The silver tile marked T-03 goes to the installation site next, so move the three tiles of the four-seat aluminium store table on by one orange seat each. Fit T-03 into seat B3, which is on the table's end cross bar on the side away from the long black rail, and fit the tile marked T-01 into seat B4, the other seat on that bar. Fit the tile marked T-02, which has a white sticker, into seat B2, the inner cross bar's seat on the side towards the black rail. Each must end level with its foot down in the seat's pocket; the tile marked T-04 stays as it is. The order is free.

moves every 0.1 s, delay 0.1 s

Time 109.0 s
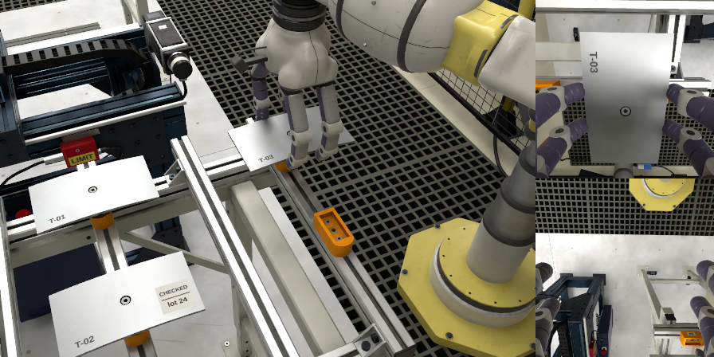C546 R557635552500600500543500410202t529383735i529616735m471616735r471384735e617584648 L517667441499600500460499592112t529570735i529433735m471433735r471570734e606595364

L522498452
L522499450e525520466
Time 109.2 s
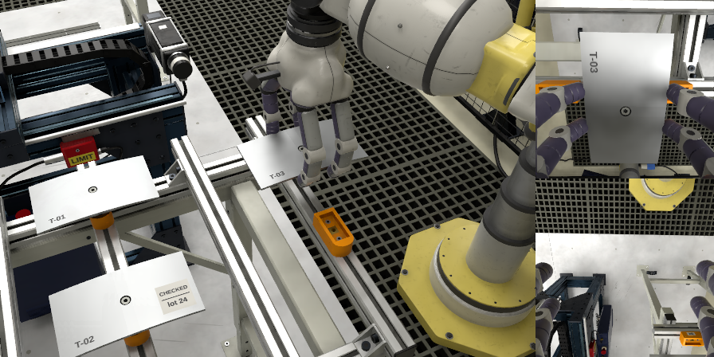C546 R557635552500600500543500410202t529383735i529616735m471616735r471384735e617584648 L521667430499600501460499592112t529570735i529433735m471433735r471570734e613599355

L521500450e524523467
L520501454e521522472
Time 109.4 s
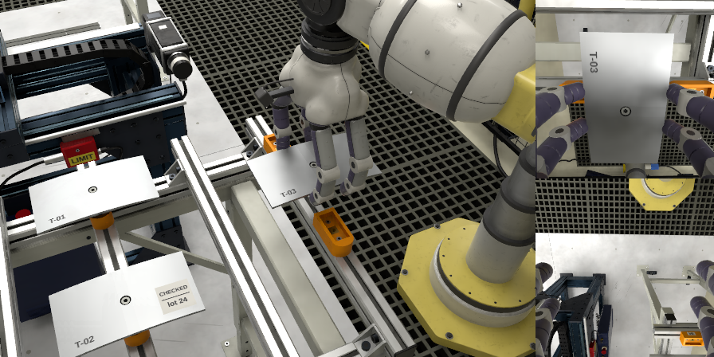C546 R557635552500600500543500410202t529383735i529616735m471616735r471384735e617584648 L527668417498600501460498592112t529570735i529433735m471433735r471570734e619605347

L517503462
R500500501 L513507472
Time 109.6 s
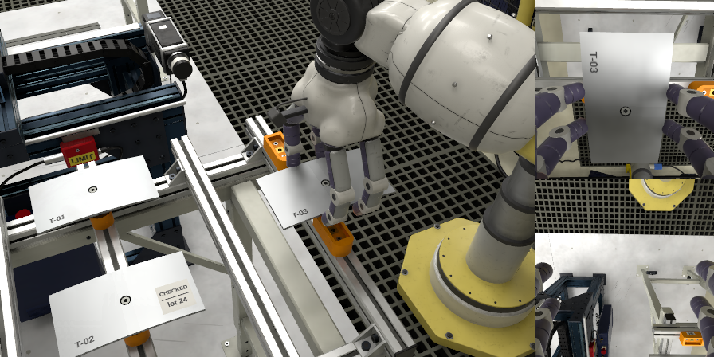C546 R557635552500600500543500410202t529383735i529616735m471616735r471384735e617584648 L531669409499600502460498592112t529570735i529433735m471433735r471570734e624610341

L509510479
L505510488
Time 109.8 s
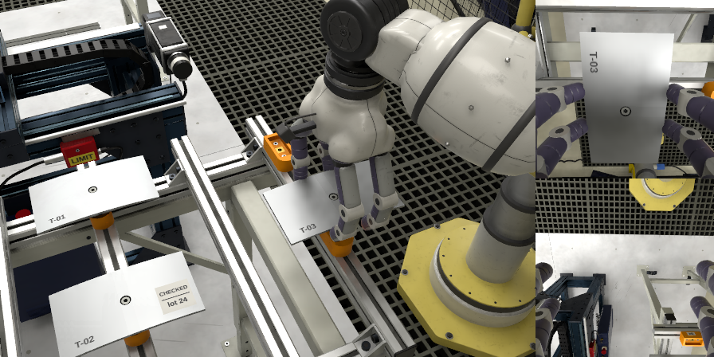C546 R557635552500600500543500410202t529383735i529616735m471616735r471384735e617584648 L533672405499600501460499592112t529570735i529433735m471433735r471570734e626614338

L502508497
L500504501
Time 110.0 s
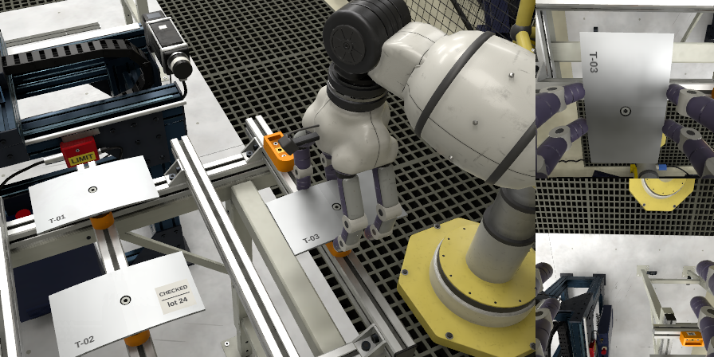C546 R557635552500600500543500410202t529383735i529616735m471616735r471384735e617584648 L533673405500600501460499592112t529570735i529433735m471433735r471570734e627615337

hold
hold
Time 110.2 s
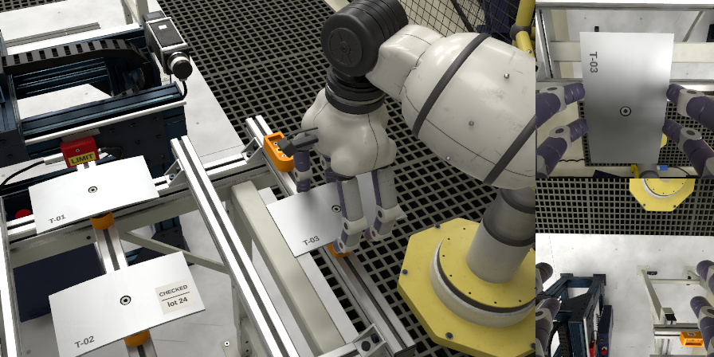C546 R557635552500600500543500410202t529383735i529616735m471616735r471384735e617584648 L533674405500600500460500592112t529570735i529433735m471433735r471570734e626615337

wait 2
L500499500
hold
L501501499
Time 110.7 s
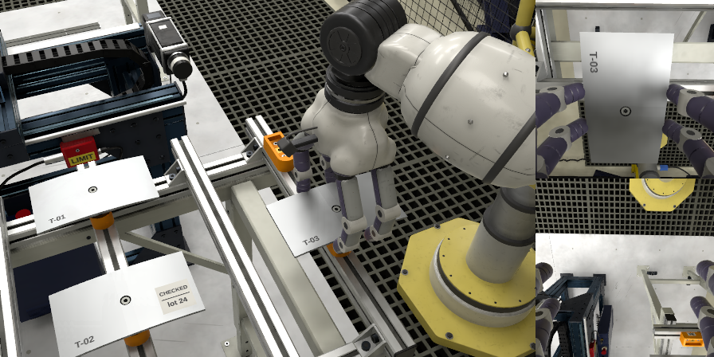C546 R557635552500600500543500410202t529383735i529616735m471616735r471384735e617584648 L533674405500600500460500592112t529570735i529433735m471433735r471570734e626615337

L501503500
L500504500
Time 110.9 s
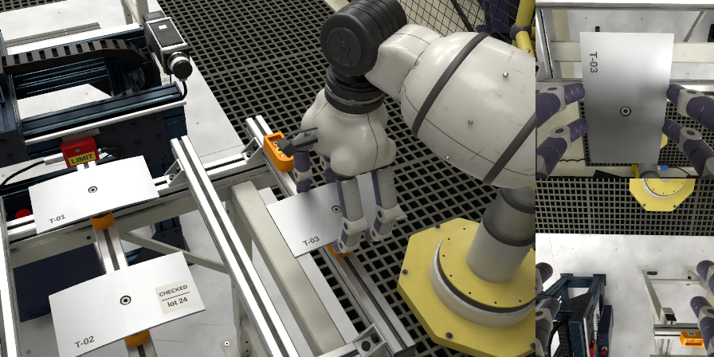C546 R557635552500600500543500410202t529383735i529616735m471616735r471384735e617584648 L533674405500600500460500592112t529570735i529433735m471433735r471570734e626615337

L500504500
L500504500
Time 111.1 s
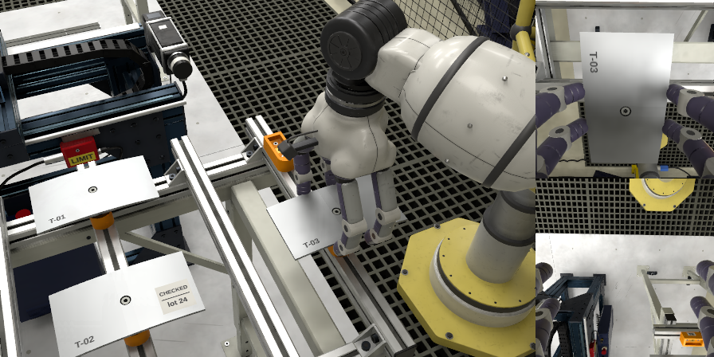C546 R557635552500600500543500410202t529383735i529616735m471616735r471384735e617584648 L533676405500600500460500592112t529570735i529433735m471433735r471570734e626616337

L500504500
L500504501
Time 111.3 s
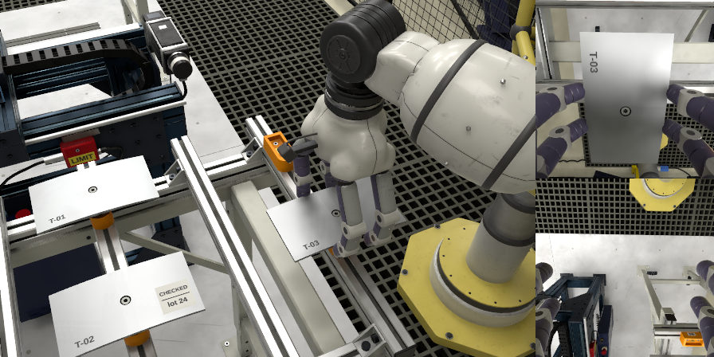C546 R557635552500600500543500410202t529383735i529616735m471616735r471384735e617584648 L533677404500600500460500592112t529570735i529433735m471433735r471570734e626616337

L500504501
L500503500
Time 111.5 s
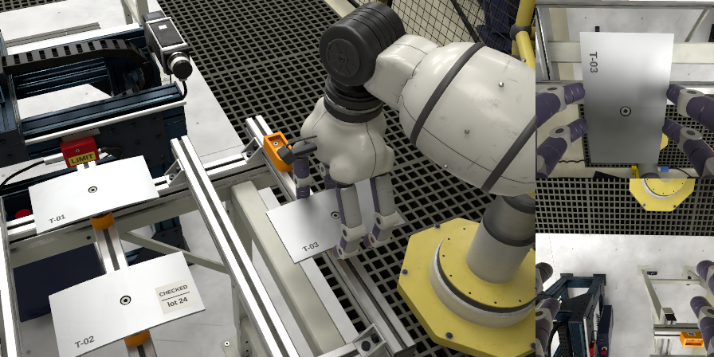C546 R557635552500600500543500410202t529383735i529616735m471616735r471384735e617584648 L533678405500600500460500592112t529570735i529433735m471433735r471570734e626616336

L500498500
hold
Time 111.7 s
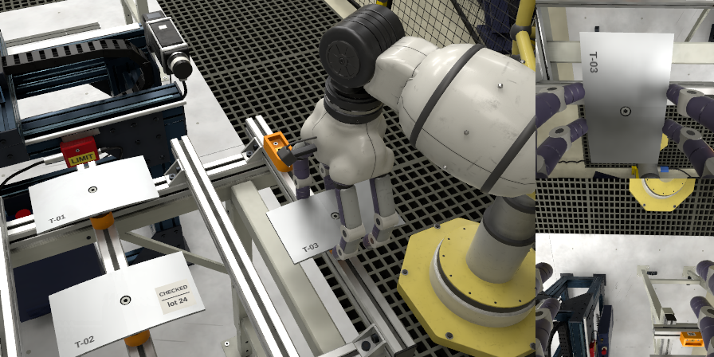C546 R557635552500600500543500410202t529383735i529616735m471616735r471384735e617584648 L533678405500600500460500592112t529570735i529433735m471433735r471570734e626616336

L500499500
hold
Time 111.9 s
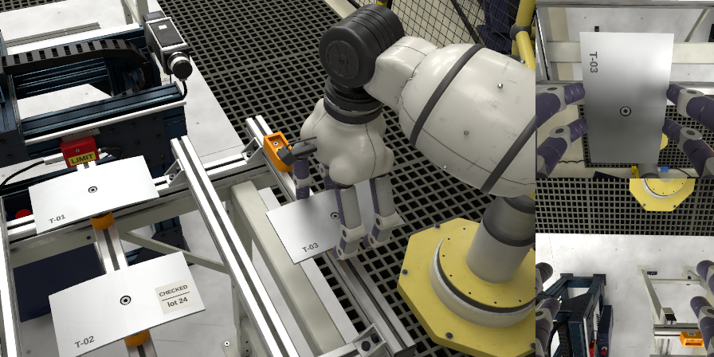C546 R557635552500600500543500410202t529383735i529616735m471616735r471384735e617584648 L533678405500600500460500592112t529570735i529433735m471433735r471570734e626616336

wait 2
Lt500485498i500525497m500525497r500474497
L501501500t500494500i500509500m500509500r500490500
Lt500501500i500499500m500499500r500501500
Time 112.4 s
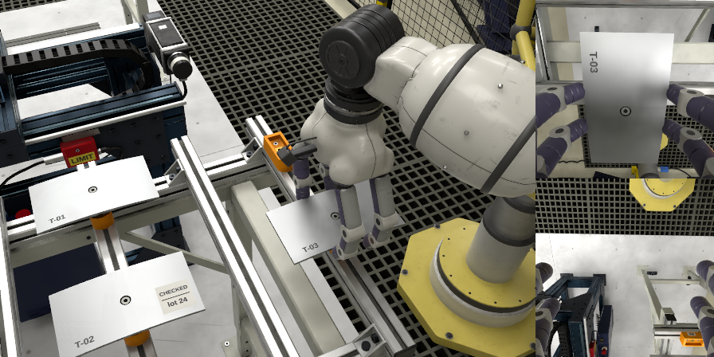C546 R557635552500600500543500410202t529383735i529616735m471616735r471384735e617584648 L533678405500600500460500592112t529570734i529433735m471433735r471570734e626616336

L500499500t500503500i500497500m500497500r500503500
L500494500t500505500i500495500m500495500r500504500
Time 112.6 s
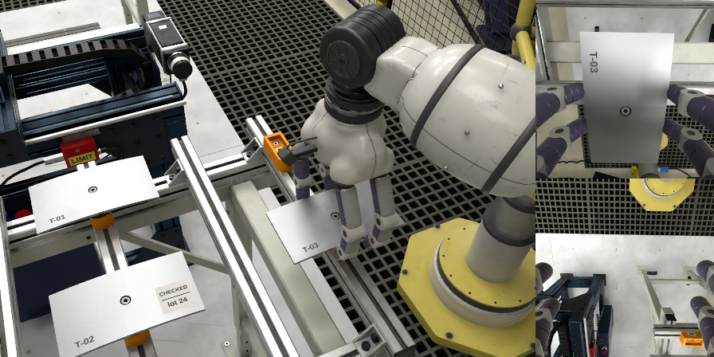C546 R557635552500600500543500410202t529383735i529616735m471616735r471384735e617584648 L533678405500600500460500592115t529572735i529431735m471431735r471571735e626616336

L500487500t500515500i500483500m500483500r500515500
L500476500t500516500i500481500m500481500r500517500
